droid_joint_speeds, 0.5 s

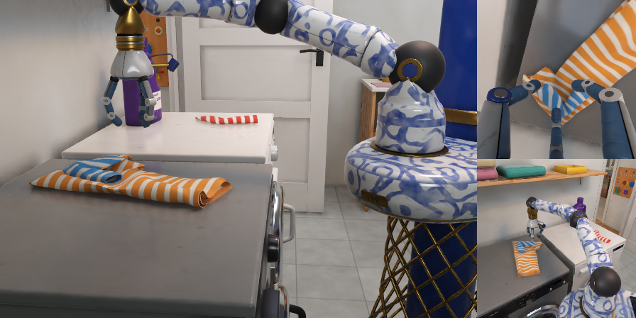R joints -109 -69 -102 57 -65 92 -54, 498 -407 977, 1 0 -100, 78 62 1, 57, tips 0 -37 147, 31 18 147, -32 18 147. Torso joints 526. Camera 962 535 1181, -60 -75 -28, -78 63 -1

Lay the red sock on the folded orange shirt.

[-0.15, -0.24, -0.10, -0.64, -0.14, -0.08, -0.49, 0.60, 0.000, 0.000, 0.000, 0.000, 0.000, 0.000, 0.000, 0.000, 0.000, 0.000]
